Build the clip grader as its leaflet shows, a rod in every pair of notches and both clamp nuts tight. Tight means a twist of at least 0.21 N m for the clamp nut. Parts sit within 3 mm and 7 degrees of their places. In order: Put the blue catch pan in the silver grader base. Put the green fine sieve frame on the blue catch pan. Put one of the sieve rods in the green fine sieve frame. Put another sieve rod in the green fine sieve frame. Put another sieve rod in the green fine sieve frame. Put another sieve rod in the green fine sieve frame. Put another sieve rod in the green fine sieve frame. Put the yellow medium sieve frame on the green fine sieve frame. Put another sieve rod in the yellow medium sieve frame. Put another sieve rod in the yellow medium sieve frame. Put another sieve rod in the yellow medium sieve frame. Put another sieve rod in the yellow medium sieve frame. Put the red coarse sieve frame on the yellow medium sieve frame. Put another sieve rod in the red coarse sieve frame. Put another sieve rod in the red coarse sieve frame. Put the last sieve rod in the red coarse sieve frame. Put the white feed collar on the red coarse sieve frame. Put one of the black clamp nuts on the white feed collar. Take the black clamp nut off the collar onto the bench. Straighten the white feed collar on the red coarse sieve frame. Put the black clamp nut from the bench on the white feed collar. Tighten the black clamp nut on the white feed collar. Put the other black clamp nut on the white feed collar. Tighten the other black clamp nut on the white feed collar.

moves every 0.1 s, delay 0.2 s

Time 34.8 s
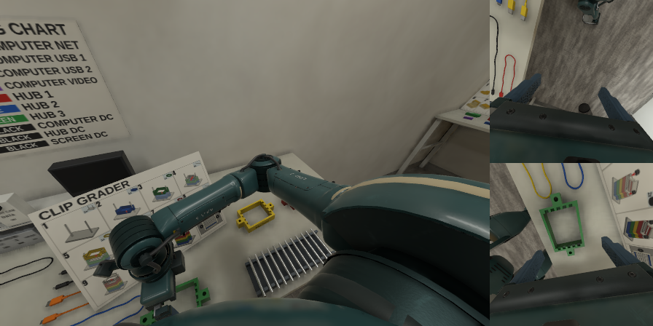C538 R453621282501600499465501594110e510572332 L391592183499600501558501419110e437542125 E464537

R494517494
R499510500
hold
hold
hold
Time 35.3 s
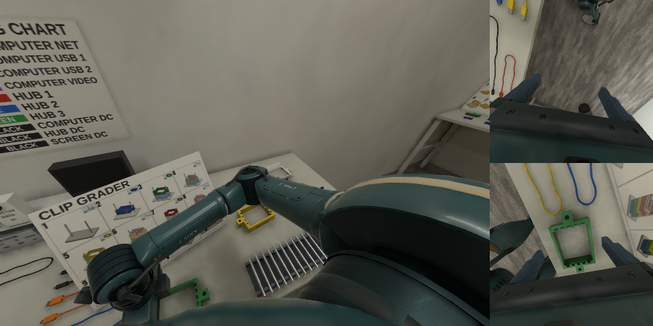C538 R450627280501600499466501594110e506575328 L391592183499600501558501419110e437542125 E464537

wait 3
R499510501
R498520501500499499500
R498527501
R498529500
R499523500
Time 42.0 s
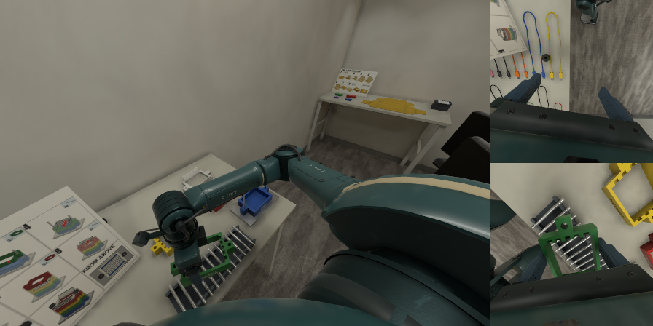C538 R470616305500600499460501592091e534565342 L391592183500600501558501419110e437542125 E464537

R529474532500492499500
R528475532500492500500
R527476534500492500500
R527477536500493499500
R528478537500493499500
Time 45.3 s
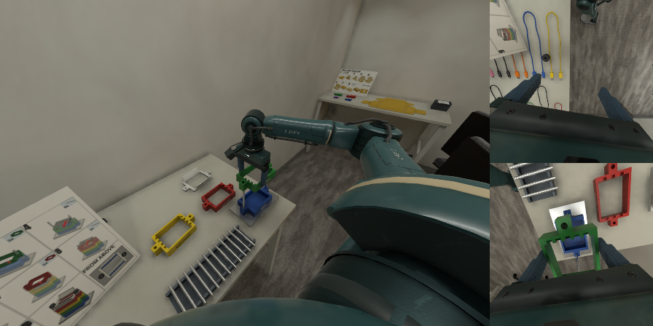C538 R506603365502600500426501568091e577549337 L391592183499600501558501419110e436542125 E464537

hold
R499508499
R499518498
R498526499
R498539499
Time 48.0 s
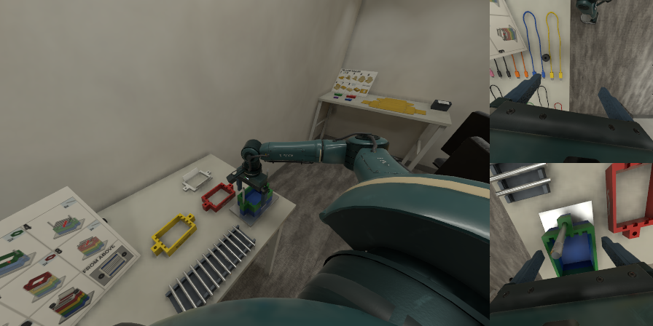C538 R506626364502600499426502567110e575557337 L391592183499600501558501419110e437542125 E464537

hold
hold
R506496494500504500460
R513491487500508500460
R519485478500513500460
R521482471500516500460
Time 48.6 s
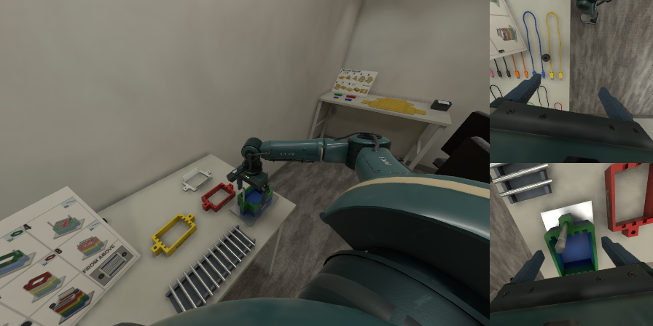C538 R508624363502600499429502570101e579555335 L391592183500600501558501419110e437542125 E464537

R518481465500517500460
R511482461500518500460
R500484458500518500460
R490487457499518500460
R482491460499518500462
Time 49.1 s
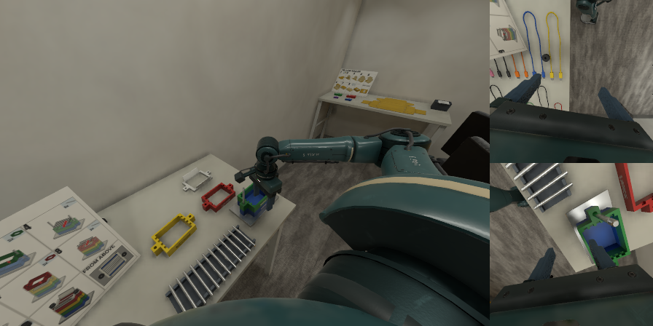C538 R516614345501600499454501589056e590550329 L391592183499600501558501419110e436542125 E464537

R477494462500518500500e477505515
R472496464500518500500e468510518
R469498466499518500500e460515518
R467501466499518500500e453517517
R465503469500518500500e450517515
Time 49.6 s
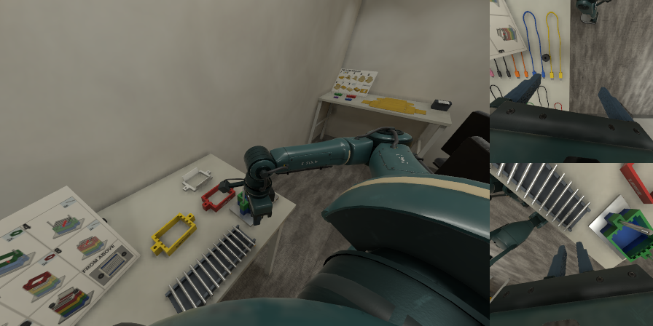C538 R503610322500600499489501599014e576555337 L391592183499600501558501419110e437542125 E464537

R464506469500519500500e447518511
R464509470499519500500
R464510472500518501500
R465510472500518501500
R465511472500518500500
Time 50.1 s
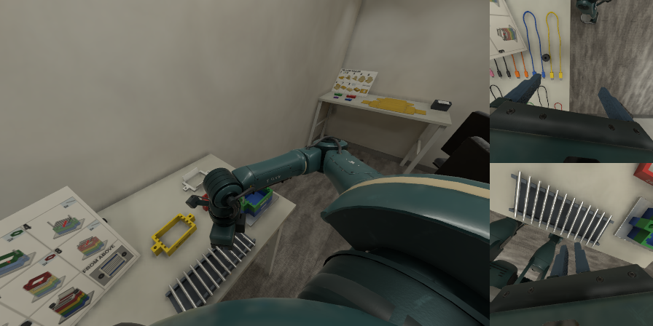C538 R486613306500600498520502598014e547565342 L391592183499600501558501419110e437542125 E464537

R464512473500518500500
R464514474500518500500
R466516475500518501500
R470520477500517501500
R475523480500515501500
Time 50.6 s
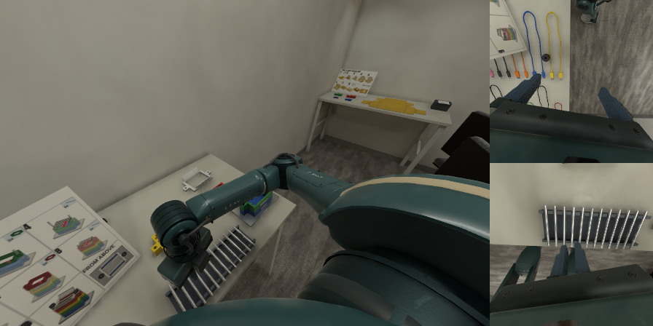C538 R465621290500600499554501584014e522575335 L391592183499600501558501419110e437542125 E464537

R485521487500511501500
R493515495500506501500
R498508499500503500500
R500503500
hold
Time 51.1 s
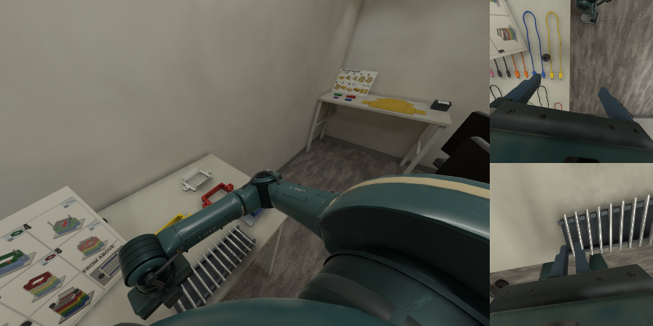C538 R458630283499600499569501573014e515581329 L391592183499600501558501419110e436542125 E464537

hold
hold
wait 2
R499506500500499500500
R499513499
R499518499
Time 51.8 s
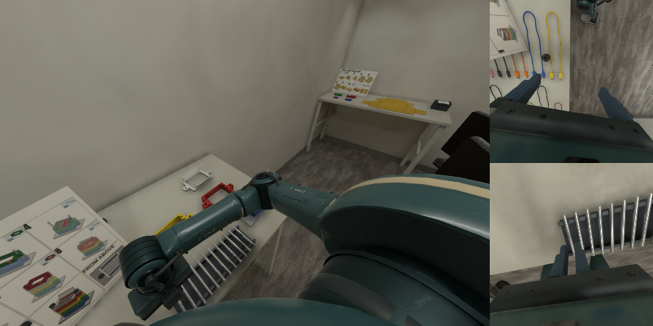C538 R458632284499600499568501573014e515582329 L391592183499600501558501419110e437542125 E464537

R500520499
R500517500
R500512500
R500506500
hold
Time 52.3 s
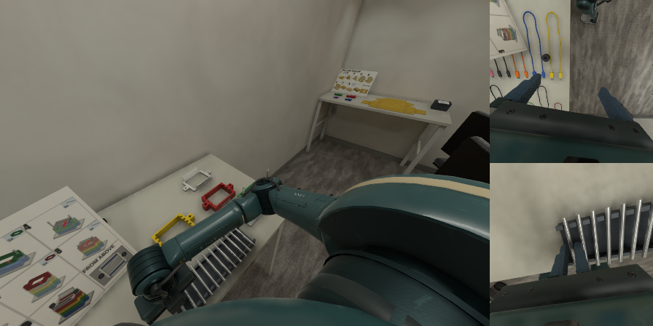C538 R457640283499600499568501573014e516585327 L391592183499600501558501419110e437542125 E464537

hold
R500500500499500500486
hold
hold
hold
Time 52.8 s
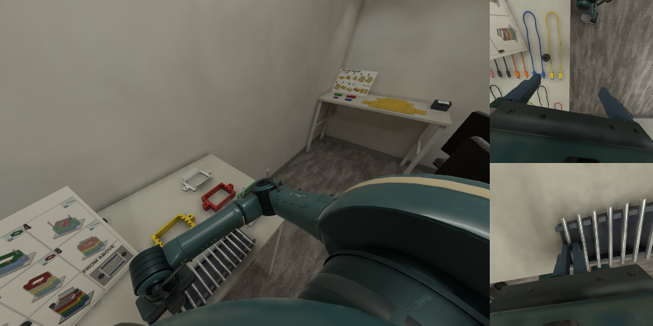C538 R457641283499600498568502573007e517585327 L391592183499600501558501419110e437542125 E464537

R500498500
R501490500501498500500
R501480502501496500500
R503471512502492498500
R506466524503487497500
R507466533503483496500
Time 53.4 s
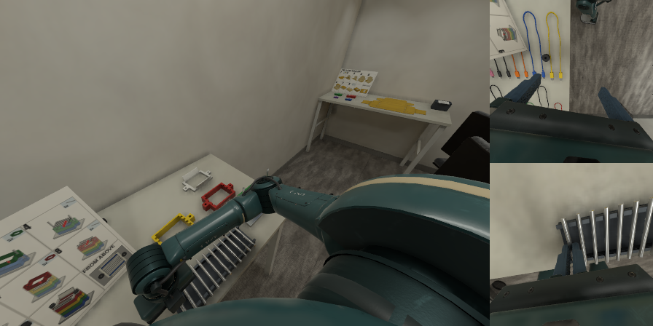C538 R458633286500600500563500578007e516581329 L391592183499600501558501419110e437542125 E464537

R508471537504483496500
R508474539504483497500
R508476541505483498500
R509478542505483498500
R511479543505483498500
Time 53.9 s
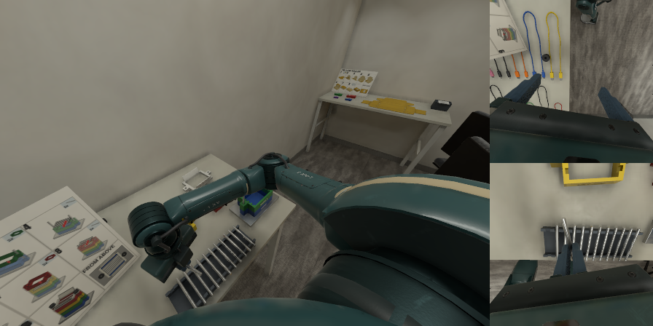C538 R462618304504600507538492592007e522567339 L391592183499600501558501419110e437542125 E464537

R513481544505483498500
R513482544505483498500
R514484544505483499500
R516485545505483499500
R518487544506483500500
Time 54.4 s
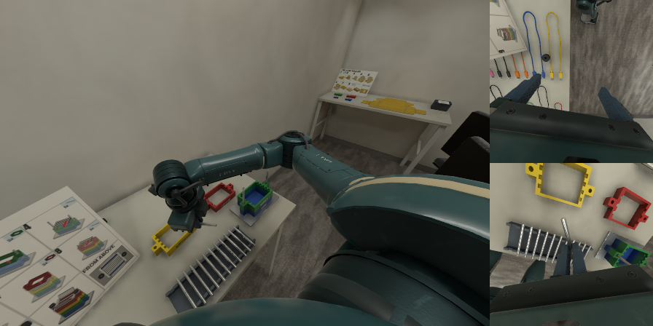C538 R468607328504598518507482598007e537556344 L391592183499600501558501419110e437542125 E464537

R519490543506483500500
R521493542505483500500
R523496542505484501500
R526500541505483501500
R529504538505483501500
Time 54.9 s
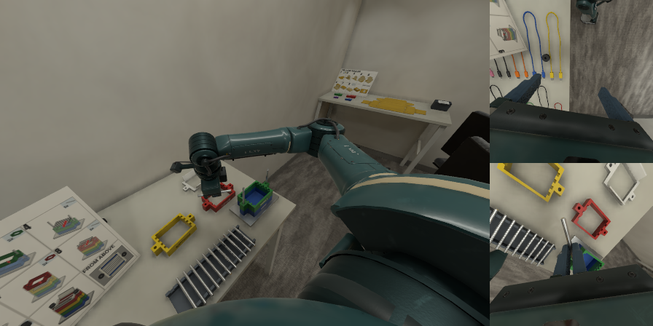C538 R478602352496596527476473593007e557550344 L391592183500600501558501419110e437542125 E464537

R530509534505483502500
R532514530505483502500
R533520523505483502500
R532525516505483503500
R528530510504484503500
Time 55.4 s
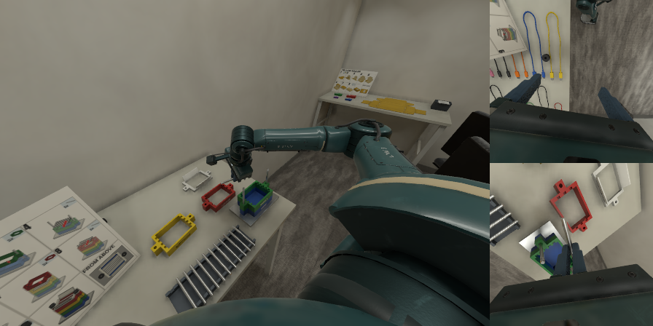C538 R494606371484593533449463578007e579549336 L391592183499600501558501419110e437542125 E464537

R522533506504486502500
R512527503503490502500
R504518501501494501500
R501509500500497500500
hold
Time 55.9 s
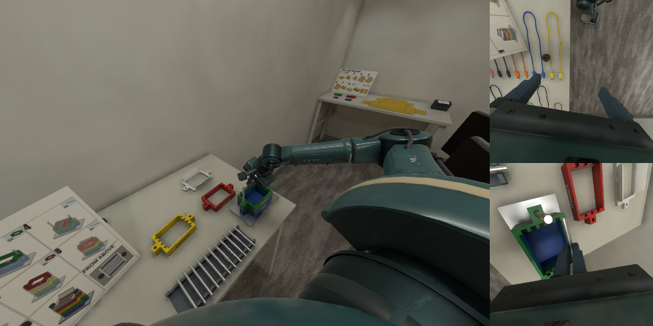C538 R505621375471590534434456560007e589551330 L391592183499600501558501419110e437542125 E464537

hold
hold
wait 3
R501504501
R501508503500501501500
R501509502
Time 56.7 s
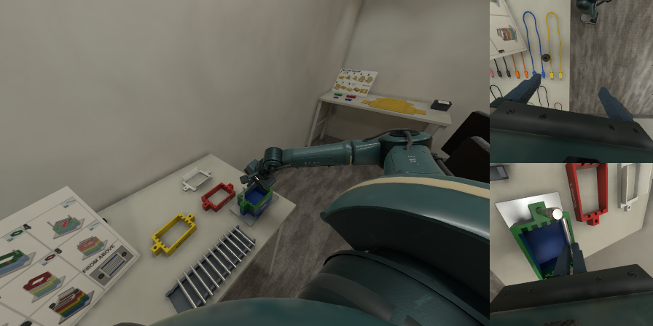C538 R505623375471590533433456559007e589551330 L391592183499600501558501419110e437542125 E464537

R499506500
R498503499
R498501499499500501500
R499502500498500502500
R500502501497500503500
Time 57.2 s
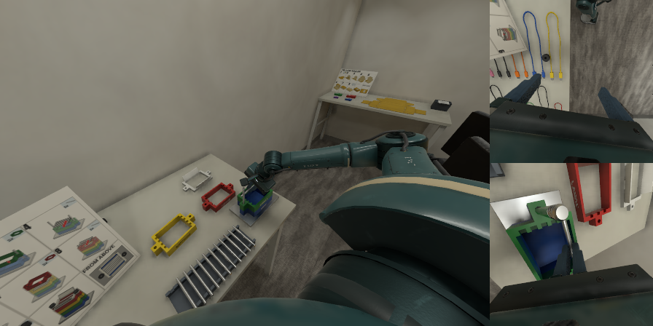C538 R505626375469590532434456560007e589552330 L391592183499600501558501419110e437542125 E464537

hold
R500501501
hold
hold
R499500501500500500514
R499500501500500500507
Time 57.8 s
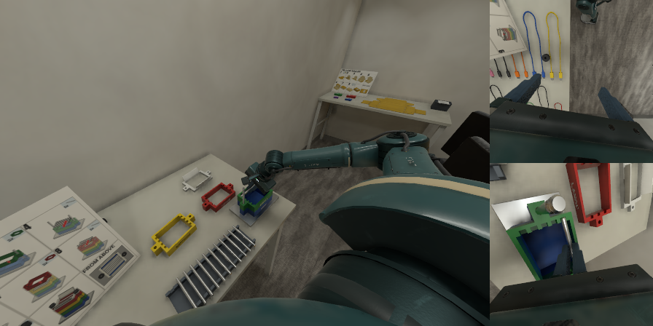C538 R505627375468590530435456561007e589552330 L391592183499600501558501419110e437542125 E464537

hold
hold
R503495497500501500500
R507487494499502500500
R511480486498506499500
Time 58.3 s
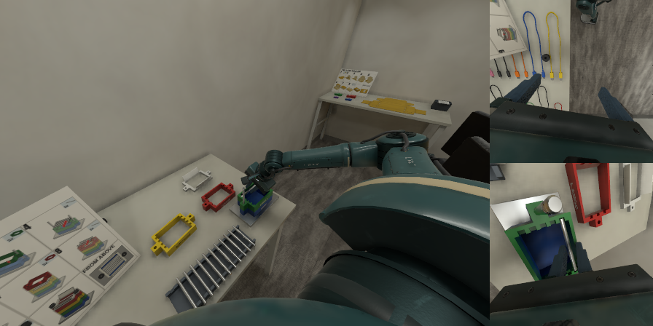C538 R505626375468590530435456562014e589552329 L391592183499600501558501419110e437542125 E464537

R513476475497512497500
R510476466497517496500
R504480461496518496500
R497483459495519497500e494498506
R490487459495518497500e483501514
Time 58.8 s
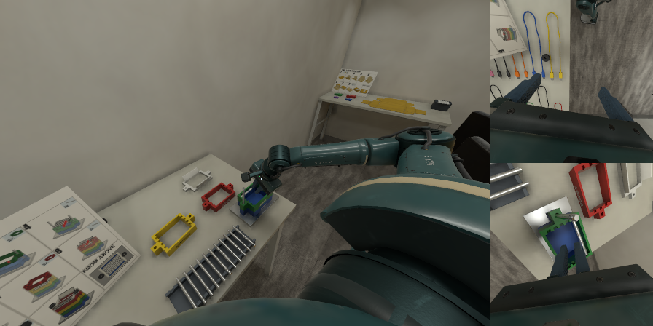C538 R511614361479593532449462577014e594548326 L391592183499600501558501419110e437542125 E464537

R485490458495518497500
R482492458494519498500
R479494459494518498500
R477496459494518498500
R475499460494518499500
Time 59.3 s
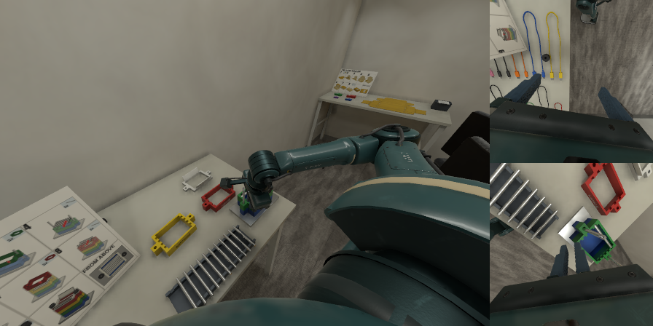C538 R503609338493596527478472593014e580551336 L391592183499600501558501419110e436542125 E464537

R473501460494518500500e447512516
R472504461494519500500
R470507463495519500500
R469510465495518501500
R469512466494518501500
